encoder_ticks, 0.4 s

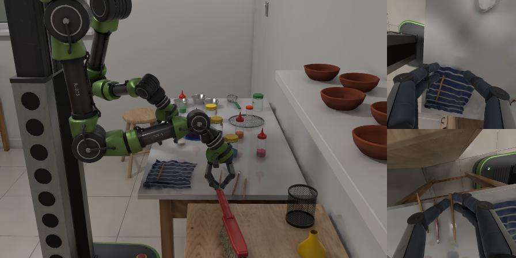R joints -13 -3 107 -11 -65 -163, 502 -146 47, 0 1 -100, -100 6 0, 3, tips 0 -11 145, 12 9 147, -12 9 147. L joints -35 -32 136 -27 -75 -136, 293 131 86, 0 0 -100, 99 16 0, 44, tips 0 31 145, 12 -30 146, -12 -30 146. Torso joints 618. Base. Camera 507 -1347 728, -7 93 -37, 100 7 -1
1905,2013,3269,1921,1303,197,3,0,-11,145,12,9,147,-12,9,147,1647,1683,3600,1735,1193,505,44,0,31,145,12,-30,146,-12,-30,146,618,0,0,2048

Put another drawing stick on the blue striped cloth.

1819,1932,3362,1871,1274,272,0,0,-5,144,12,5,145,-12,4,145,1647,1683,3600,1735,1193,506,44,0,31,145,12,-30,147,-12,-30,147,618,0,0,2048
